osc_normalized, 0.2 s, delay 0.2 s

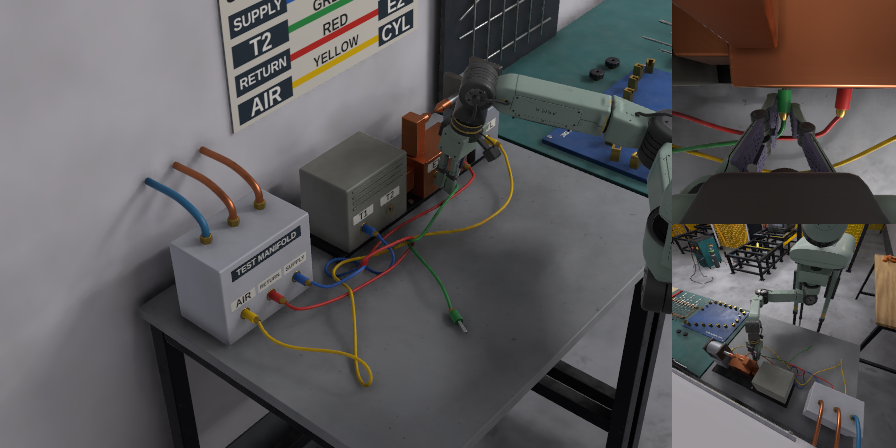R 794 -169 855, 25 0 -97, -1 -100 0, 14. Base. Camera -209 1254 2048, 55 -59 -60, -75 -66 -4

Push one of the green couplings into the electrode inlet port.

[0.036, -0.004, 0.000, -0.008, -0.010, -0.026, 1.00, -0.002, 0.000, 0.000]
